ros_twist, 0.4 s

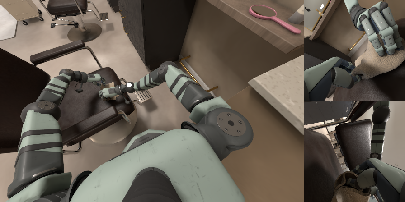R 527 131 42, 36 65 -67, -7 74 67, 4, tips 13 26 106, 19 42 106, 4 43 106, -11 42 103. L 634 114 33, 2 -11 -99, -10 99 -11, 3, tips 14 -34 103, 19 -50 106, 3 -49 105, -10 -43 102. Camera 110 -26 633, 39 -19 -90, -43 -90 0

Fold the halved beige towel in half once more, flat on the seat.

right_twist: {linear: {x: 0.000, y: 0.000, z: 0.000}, angular: {x: 0.00, y: 0.00, z: 0.00}}
right_gripper: {position: 0.009}
right_thumb: {thumb_x: -0.001, thumb_y: -0.021, thumb_z: 0.005}
right_index: {index_x: 0.000, index_y: 0.023, index_z: 0.001}
right_middle: {middle_x: 0.000, middle_y: 0.017, middle_z: 0.001}
right_ring: {ring_x: 0.002, ring_y: 0.012, ring_z: 0.000}
left_twist: {linear: {x: 0.000, y: 0.000, z: 0.000}, angular: {x: 0.00, y: 0.00, z: 0.00}}
left_gripper: {position: 0.000}
left_thumb: {thumb_x: 0.000, thumb_y: 0.000, thumb_z: 0.000}
left_index: {index_x: 0.000, index_y: 0.000, index_z: 0.000}
left_middle: {middle_x: 0.000, middle_y: 0.000, middle_z: 0.000}
left_ring: {ring_x: 0.000, ring_y: 0.000, ring_z: 0.000}
